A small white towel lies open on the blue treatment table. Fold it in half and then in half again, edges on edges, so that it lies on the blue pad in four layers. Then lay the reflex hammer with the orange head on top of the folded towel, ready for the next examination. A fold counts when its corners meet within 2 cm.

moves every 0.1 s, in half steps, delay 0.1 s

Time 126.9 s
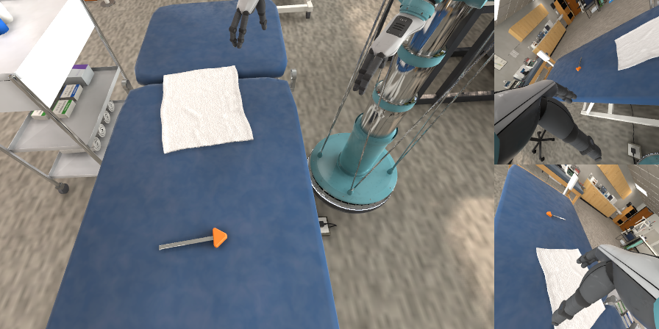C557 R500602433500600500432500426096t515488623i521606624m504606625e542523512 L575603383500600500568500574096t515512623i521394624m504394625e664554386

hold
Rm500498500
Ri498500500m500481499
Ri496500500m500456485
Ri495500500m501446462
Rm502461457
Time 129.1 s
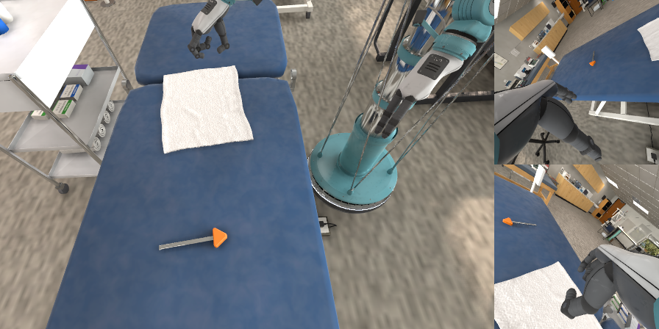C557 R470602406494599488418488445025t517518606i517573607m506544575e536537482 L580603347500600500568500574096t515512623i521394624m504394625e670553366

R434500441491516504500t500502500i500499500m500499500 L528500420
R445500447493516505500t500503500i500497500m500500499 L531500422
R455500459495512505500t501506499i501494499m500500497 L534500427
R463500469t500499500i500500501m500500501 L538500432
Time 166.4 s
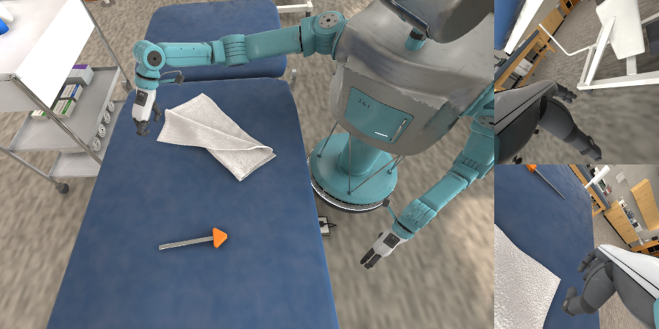C557 R418648382487599509464504407022t516521607i517572608m506543574e485622442 L605732306501600501568499574096t515512623i521394624m504394625e681675363

R512550490
R507542495500500500500
R502530498
R500518500
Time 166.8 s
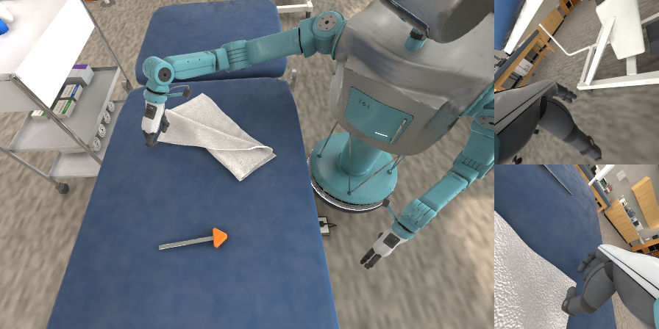C557 R421658380488599509464504407022t516521607i517572608m506543574e486627444 L605732306501600501568499574096t515512623i521394624m504394625e681675363

R500508500
hold
hold
hold
R500504500
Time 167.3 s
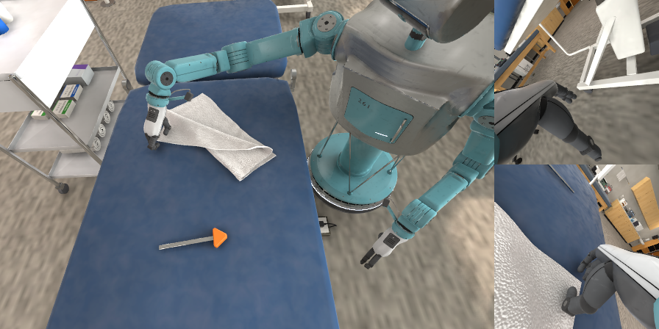C557 R421661380487599509464504407022t516521607i517572608m506543574e486628444 L605732306501600501568499574096t515512623i521394624m504394625e681675364

R500506500
R500508500
R500506500
R500506500
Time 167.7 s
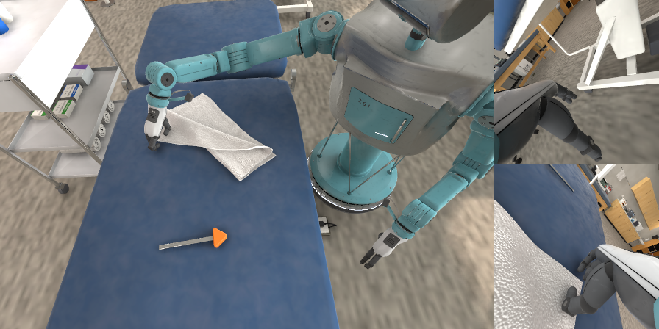C557 R421661380487599509464504407022t516521606i517572607m506543574e486629444 L605732306501600501568499574096t515512623i521394624m504394625e681675364

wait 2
R502506502t501501500
R503506507t500503500i500498500m500500499
R502506509t501505499i501495499m500500497
R502506509
R503506507t501505499i501495499m500500497
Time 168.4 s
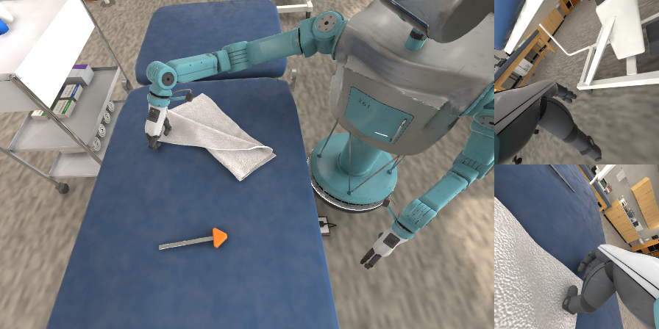C557 R422662381487599509464503407017t516524606i517570607m506543573e487629445 L605732306501600501568499574096t515512623i521394624m504394625e681675364

R503504507t500503500m500500497
R505504507t500504500i500496499m500500497
R505504507t501504500i500496499m500500497
R502504509t501504500i500496500m500500497
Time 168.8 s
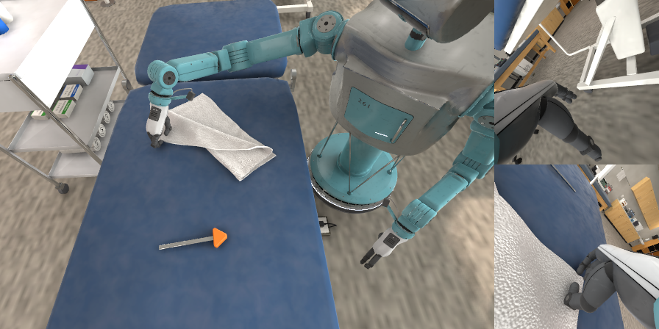C557 R422662383487599509464504407009t516530604i518565606m506544569e487629447 L605732306501600501568499574096t515512623i521394624m504394625e681675364

R500504508t501503500i500496500m500500497
R501504504t501503500i500496500m500500497
Rt501503500i501496500
Rt501503500i501496500m500501498
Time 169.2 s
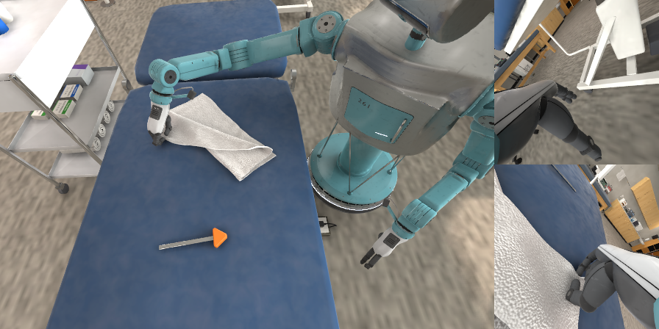C557 R423662384487599509463504407001t517535603i518560605m506544565e487630449 L605732306501600501568499574096t515512623i521394624m504394625e681675364

Rt501503500i501496500
Rt500503500m500501499
Rt500504500i500497500
Ri500496499
Rt501504499
Rt501504499i501495499 L500500500
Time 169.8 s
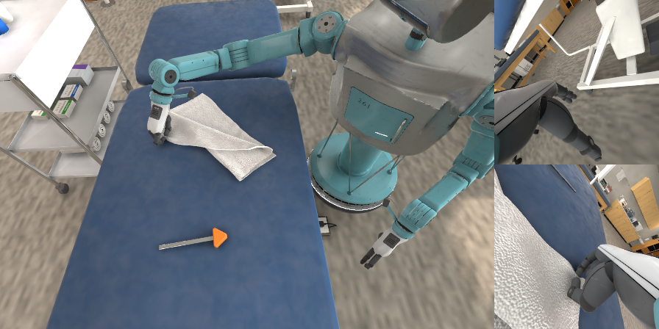C557 R423662384487599509463503407000t518539604i519556606m506545563e487630449 L605732306501600501568499574096t515512623i521394624m504394625e681675364

R502496498500504500500
R507480495502508502500t501505499i501495498
R518460493504514503500
R527440495503520505500t501504499i500497499
R532432504503526505500t501503499
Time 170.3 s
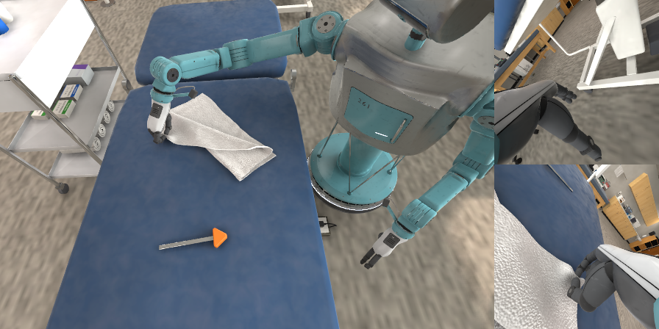C557 R425658383487599510458504409000t518539605i519556607m506545563e487629449 L605732306501600501568499574096t515512623i521394624m504394625e681675364

R536432515501526504500i500496498
R537438531501526504500t501505498i501495498
R534446547503526505500i501495497
R531458559504526503500t501506497i501494497
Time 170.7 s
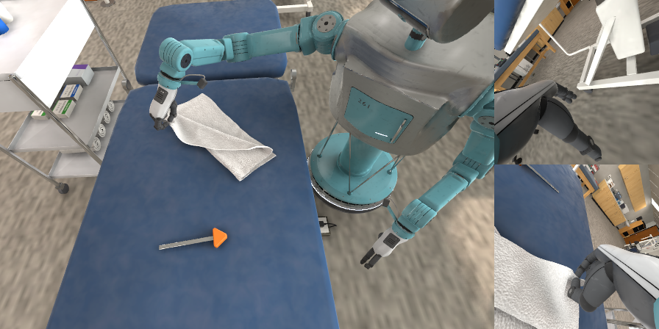C557 R432644386485598514442503419000t517539605i519555607m506545563e487625455 L605732306501600501568499574096t515512623i521394624m504394625e681675364

R528468566504524503500
R525476572504524503500
R524486576504522503500
R524498578504522503500
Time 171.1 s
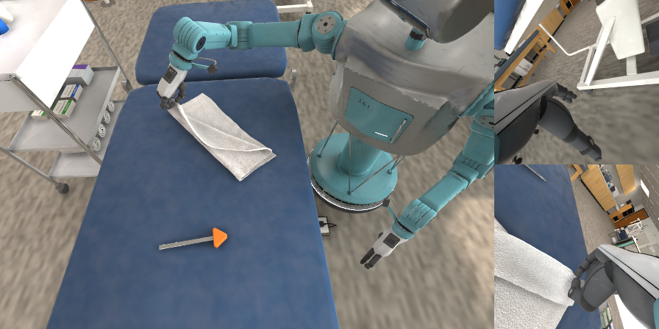C557 R438636400485597519428503431000t517539605i519555607m506545563e489620467 L605732306501600501568499574096t515512623i521394624m504394625e681675363

R524506578504524503500
R523516574503524505500t502504498i501496498
R525528570503524505500t502505498
R524532557502522502500t502504498e545422551
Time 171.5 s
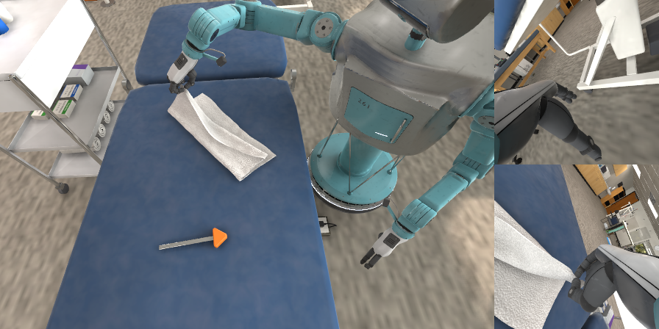C557 R443637417486596524417501444000t516539605i519555607m506545563e497609484 L605732306501600501568499574096t515512623i521394624m504394625e681675363

R520532543502520502500t502505498e531450528
R511524527500514502500
Rt502503499i500498499
R502502502500502498500m500500501
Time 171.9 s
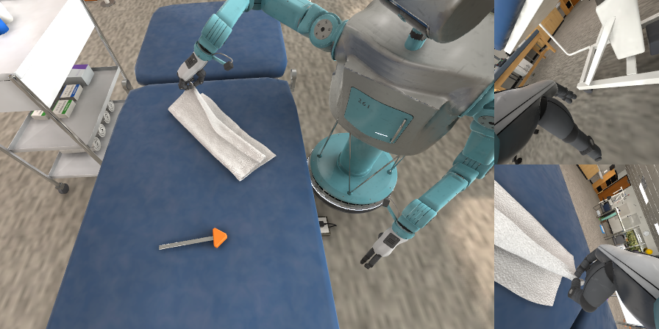C557 R447644426487595527410500456000t516539606i519555607m506545563e504596491 L605732306501600501568499574096t515512623i521394624m504394625e681675363

R500502500
Rm500500502
hold
hold
